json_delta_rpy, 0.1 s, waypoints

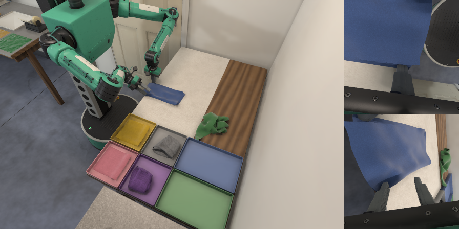R 457 -31 39, 80 13 -58, 58 0 81, 49. L 439 100 14, 0 -1 -100, -100 -1 0, 0. Base. Camera 1018 -821 1013, -26 56 -79, 90 43 0

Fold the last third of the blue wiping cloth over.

{"right": {"position": {"x": -0.9, "y": -0.5, "z": 2.3}, "rotation": {"roll": -0.4, "pitch": 0.4, "yaw": 0.0}}, "left": {"position": {"x": 0.7, "y": -0.1, "z": -0.7}, "rotation": {"roll": 0.3, "pitch": 0.0, "yaw": 0.7}}, "base": {"forward": 0.0, "left": -0.1, "turn_left": 0.0}}
